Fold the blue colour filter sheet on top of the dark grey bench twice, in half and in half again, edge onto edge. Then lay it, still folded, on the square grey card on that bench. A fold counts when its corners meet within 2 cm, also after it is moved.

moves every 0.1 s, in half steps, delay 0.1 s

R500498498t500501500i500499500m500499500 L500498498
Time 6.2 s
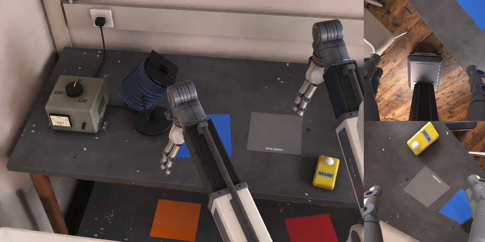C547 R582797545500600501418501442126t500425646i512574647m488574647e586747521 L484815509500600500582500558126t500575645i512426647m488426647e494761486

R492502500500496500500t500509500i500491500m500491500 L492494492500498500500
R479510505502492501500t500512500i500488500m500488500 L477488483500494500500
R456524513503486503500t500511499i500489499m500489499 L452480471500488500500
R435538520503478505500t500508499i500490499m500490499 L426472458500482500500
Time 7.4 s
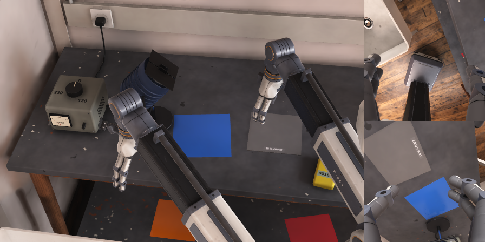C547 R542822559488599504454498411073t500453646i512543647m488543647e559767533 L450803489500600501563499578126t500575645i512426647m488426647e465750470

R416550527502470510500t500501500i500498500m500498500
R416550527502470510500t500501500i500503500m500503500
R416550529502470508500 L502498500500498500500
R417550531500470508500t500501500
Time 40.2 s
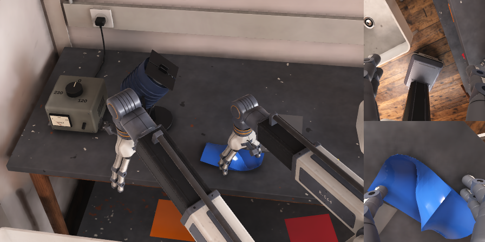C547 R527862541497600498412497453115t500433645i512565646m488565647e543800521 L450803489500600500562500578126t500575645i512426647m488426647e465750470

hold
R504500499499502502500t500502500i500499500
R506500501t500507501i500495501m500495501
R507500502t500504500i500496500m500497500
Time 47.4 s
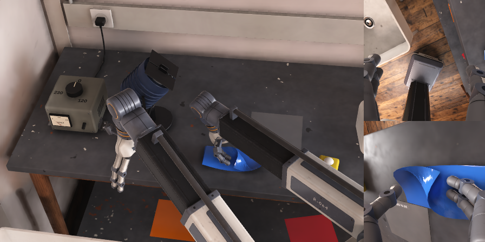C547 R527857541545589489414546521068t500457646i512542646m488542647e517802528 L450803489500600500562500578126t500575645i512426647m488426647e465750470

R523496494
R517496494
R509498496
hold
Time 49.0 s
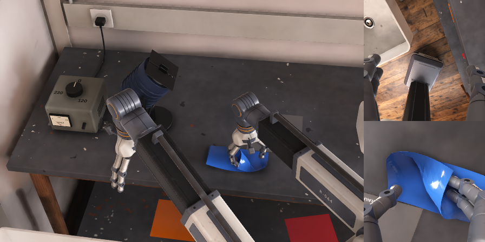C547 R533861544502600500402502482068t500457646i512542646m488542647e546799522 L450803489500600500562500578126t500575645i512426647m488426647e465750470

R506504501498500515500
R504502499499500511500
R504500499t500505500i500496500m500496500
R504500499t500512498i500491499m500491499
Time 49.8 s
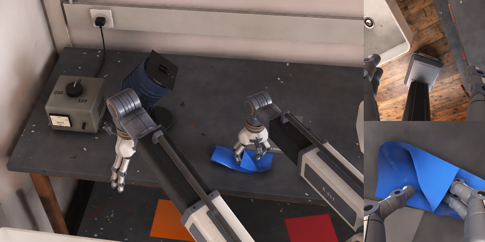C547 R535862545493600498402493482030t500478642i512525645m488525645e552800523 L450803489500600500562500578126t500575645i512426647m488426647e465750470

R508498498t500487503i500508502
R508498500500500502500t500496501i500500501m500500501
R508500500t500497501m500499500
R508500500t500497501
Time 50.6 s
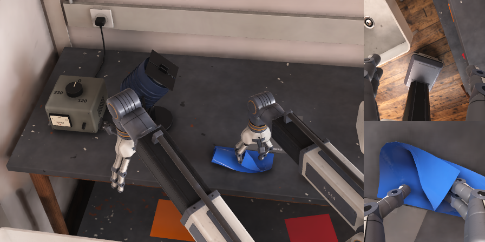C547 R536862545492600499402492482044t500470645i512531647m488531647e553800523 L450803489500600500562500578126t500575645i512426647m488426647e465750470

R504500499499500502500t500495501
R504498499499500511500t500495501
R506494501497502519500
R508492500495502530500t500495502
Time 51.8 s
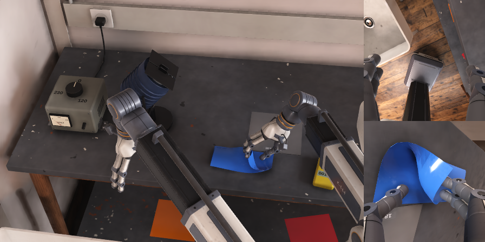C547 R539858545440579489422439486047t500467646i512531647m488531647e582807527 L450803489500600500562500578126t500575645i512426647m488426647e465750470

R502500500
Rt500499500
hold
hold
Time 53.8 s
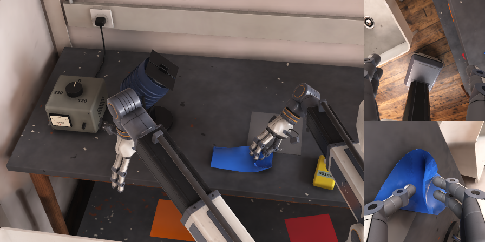C547 R542859545437567460443426464026t500478645i512521647m488522647e585814544 L450803489500600500562500578126t500575645i512426647m488426647e465750470

hold
hold
hold
R502492500509500487500
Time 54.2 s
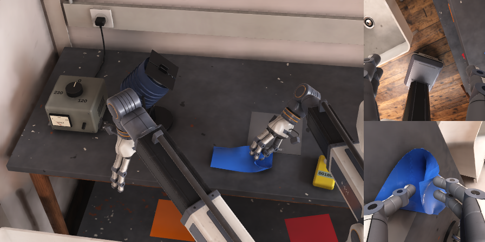C547 R542859545437567460443426464026t500478645i512521647m488522647e585814544 L450803489500600500562500578126t500575645i512426647m488426647e465750470

R504488501517500475500t500497500i500503500m500502500
R509490502521500468500
R514494505520500466500t500496500i500504500m500504500
R518496508522500466500t500496500i500504500m500504500
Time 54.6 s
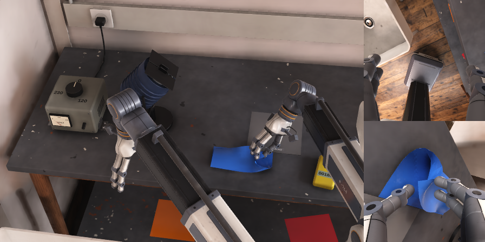C547 R544858546453583470430444456031t500475645i512524647m488524647e579806540 L450803489500600500562500578126t500575645i512426647m488426647e465750470

R521498511522500466500t500496500i500504500m500504500
R524500513521500468500t500496500i500504500m500504500
R524500515521500468500t500496500i500504500m500504500
R527500516520500470500t500496500i500504500m500504500
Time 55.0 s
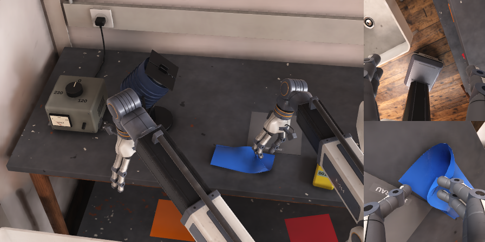C547 R549859549474595483420469449041t500470645i512529647m488529647e573800535 L450803489500600500562500578126t500575645i512426647m488426647e465750470

R529502516518500473500t500496500i500504500m500504500
R529502516513500478500t500496500i500504500m500504500
R526502512510500483500
R515500509508500490500m500502500
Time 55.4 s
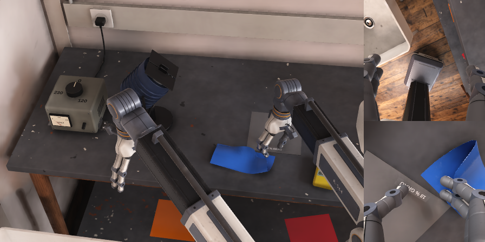C547 R555860553489599493416487447050t500466645i512533647m488533647e570798533 L450803489500600500562500578126t500575645i512426647m488426647e465750470

hold
hold
R501498498
hold
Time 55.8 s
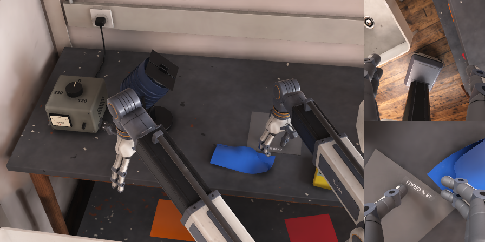C547 R556860554491599495416490447051t500465645i512533647m488534647e570798532 L450803489500600500562500578126t500575645i512426647m488426647e465750470

hold
hold
R501490498
R502480500500498500500
R498468499500494498500
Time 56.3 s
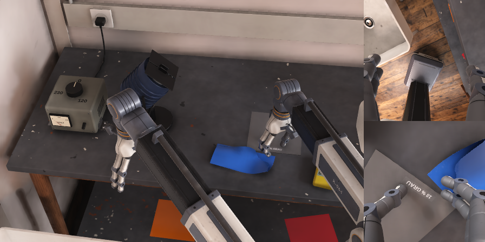C547 R556859554491599495416490447051t500465645i512533647m488534647e570797532 L450803489500600500562500578126t500575645i512426647m488426647e465750470

R491460496500490498500
R482458492501486498500
R475460490501482498500
R470466489501480498500
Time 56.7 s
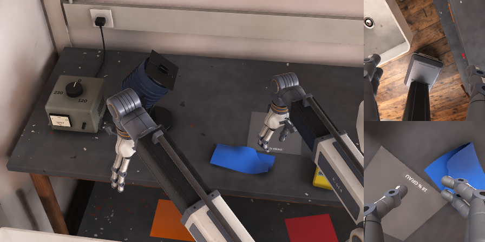C547 R554852553493600495420491440051t500465645i512533647m488534647e566791532 L450803489500600500562500578126t500575645i512426647m488426647e465750470

R470474489502482500500
R477482491502486500500
R486488493502490500500
R495492495
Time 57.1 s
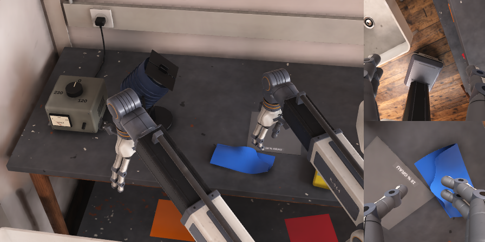C547 R548847551495600495428493431051t500465645i512533647m488534647e561788530 L450803489500600500562500578126t500575645i512426647m488426647e465750470

R499496496
hold
hold
R496498501497496503500t500493500i500508500m500507500
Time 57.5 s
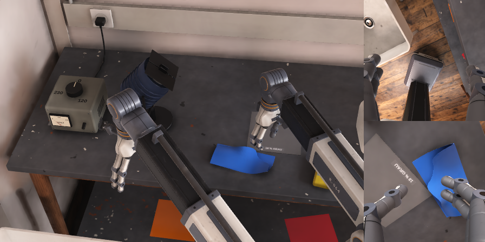C547 R548847551495600495429493430051t500465645i512533647m488534647e561788530 L450803489500600500562500578126t500575645i512426647m488426647e465750470

R489498505492488508500
R480500509483480514500m500506500
R470502512476474520500
R465506515472472521500
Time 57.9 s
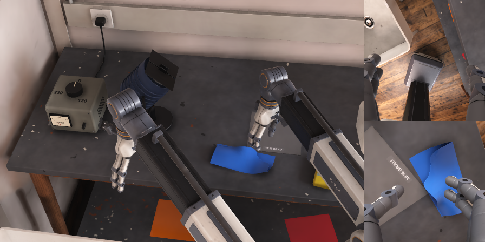C547 R544847552489598486437482425064t500459645i512541647m488540647e560789539 L450803489500600500562500578126t500575645i512426647m488426647e465750470

R465508515470472522500
R465512515466476523500
R466518512464478521500
R470528503465486519500
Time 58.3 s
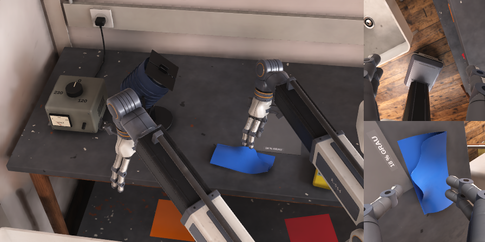C547 R536849555479590462456456421065t500458645i512541647m488541647e558796556 L450803489500600500562500578126t500575645i512426647m488426647e465750470

R473532492469494516500
R482524484480500511500
R490512484
R497502486
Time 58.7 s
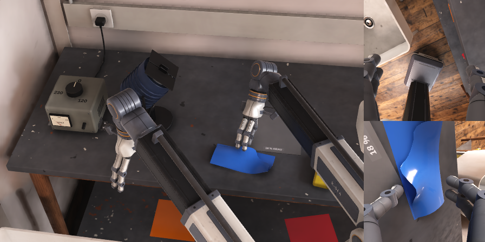C547 R531855553473579445465439429065t500458645i512541647m488541647e556806562 L450803489500600500562500578126t500575645i512426647m488426647e465750470

hold
hold
hold
R497496497
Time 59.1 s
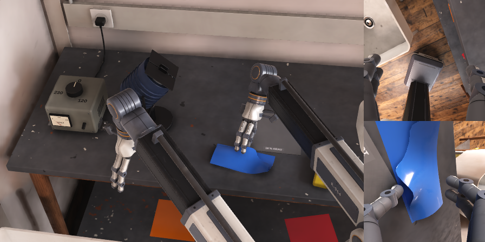C547 R531856552473579445465439429065t500458645i512541647m488541647e556806561 L450803489500600500562500578126t500575645i512426647m488426647e465750470

R490496492
R486498485
R486498479
R489498472
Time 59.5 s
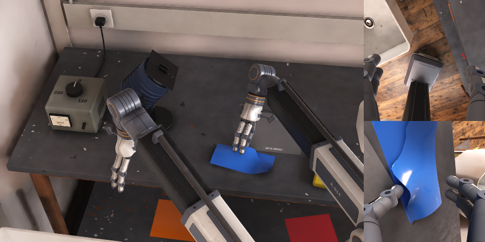C547 R529856551473579445465439429065t500458645i512541647m488541647e554806559 L450803489500600500562500578126t500575645i512426647m488426647e465750470

R491494471
R493490473
R496484474
R497478480
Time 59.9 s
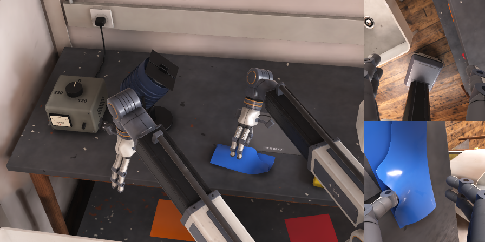C547 R527855545473579445465439429065t500458645i512541647m488541647e553805554 L450803489500600500562500578126t500575645i512426647m488426647e465750470

R501472485
R501470487
R501472485
R501474485
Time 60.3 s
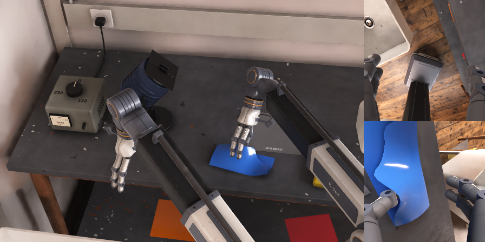C547 R526850542473579445465439429065t500458645i512541647m488541647e553800551 L450803489500600500562500578126t500575645i512426647m488426647e465750470

R501474485
R501480487
R500486492
R501492496
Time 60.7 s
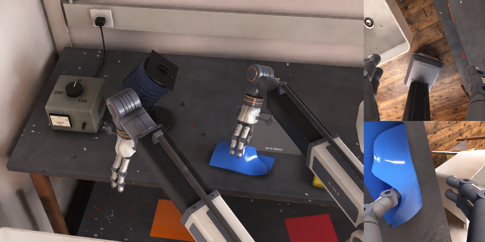C547 R526846540473579445465439429065t500458645i512541647m488541647e553797549 L450803489500600500562500578126t500575645i512426647m488426647e465750470

hold
hold
R501498498
hold
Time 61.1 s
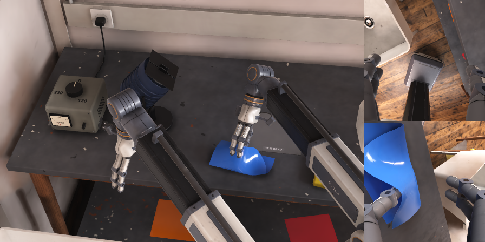C547 R526845540473579445465439429065t500458645i512541647m488541647e553797549 L450803489500600500562500578126t500575645i512426647m488426647e465750470

hold
R503496497498500500500
R513496495495500503500
R527496491491500506500
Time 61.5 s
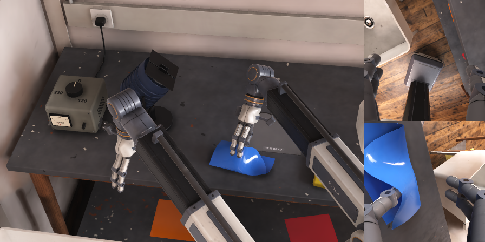C547 R527845539472578444465437430065t500458645i512541647m488541647e554797550 L450803489500600500562500578126t500575645i512426647m488426647e465750470

R536500489489502507500
R527500491
hold
hold
